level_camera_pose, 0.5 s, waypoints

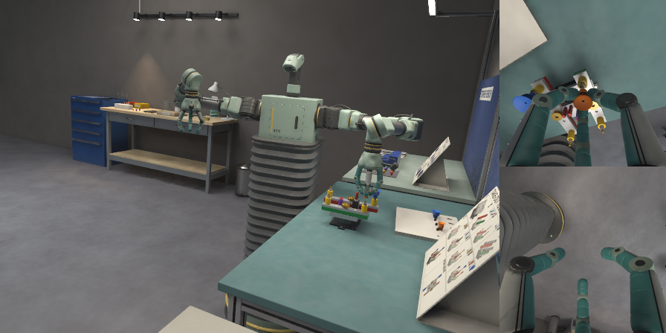R -268 243 1746, 0 100 0, -94 0 35, 63, tips 0 -39 147, 34 20 147, -34 20 147. L 454 359 1278, 0 100 0, -33 0 -94, 15, tips 0 16 145, 14 -7 146, -13 -7 146. Base. Camera 513, 2 23 97, 100 -7 0
R433561686500600500406500535063t500500500i500500500m500500500 L614590569500600500467500406015t500500500i500500500m500500500 B500500500

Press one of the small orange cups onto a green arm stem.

R433561686500600500406500535062t500499500 L614592570501600499467500406000t500484492i480511487m519512488
